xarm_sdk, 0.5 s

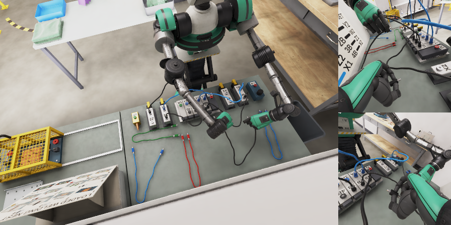R 533 -76 184, -27 -10 -96, -35 94 0, 2, tips 18 34 106, 18 58 108, 7 45 63, -10 43 56, -22 41 51. L 551 124 101, -34 -4 -94, -14 99 1, 3, tips 19 -33 107, 18 -57 108, 6 -45 63, -10 -43 56, -22 -42 51. Base. Camera 829 -337 992, -46 3 -89, 25 96 -9
right.set_servo_cartesian([533.2, -76.2, 183.6, 179.8, -16.9, -159.3])
right.set_gripper_position(18)
right.move_thumb(18.2, 34.5, 105.7)
right.move_index(18.3, 58.2, 107.6)
right.move_middle(6.5, 44.7, 62.9)
right.move_ring(-9.8, 43.3, 55.7)
right.move_little(-21.7, 41.4, 50.7)
left.set_servo_cartesian([550.9, 123.5, 101.1, 179.7, -20.0, -172.0])
left.set_gripper_position(27)
left.move_thumb(18.8, -33.1, 107.1)
left.move_index(18.4, -56.9, 108.1)
left.move_middle(6.3, -45.3, 62.7)
left.move_ring(-10.5, -42.6, 55.8)
left.move_little(-22.2, -41.6, 50.6)
base.move(0.0, 0.0, 0.0)

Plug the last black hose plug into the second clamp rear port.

right.set_servo_cartesian([539.5, -79.0, 217.8, 180.1, -17.8, -162.2])
right.set_gripper_position(0)
right.move_thumb(20.1, 49.5, 98.3)
right.move_index(22.5, 42.4, 96.7)
right.move_middle(6.5, 44.0, 63.4)
right.move_ring(-9.9, 42.9, 55.8)
right.move_little(-21.3, 41.2, 51.1)
left.set_servo_cartesian([558.7, 184.8, 153.0, 179.6, -19.9, -172.1])
left.set_gripper_position(0)
left.move_thumb(19.6, -50.3, 96.7)
left.move_index(22.4, -40.0, 97.1)
left.move_middle(6.3, -45.4, 62.8)
left.move_ring(-10.7, -42.8, 55.6)
left.move_little(-21.8, -41.6, 50.4)
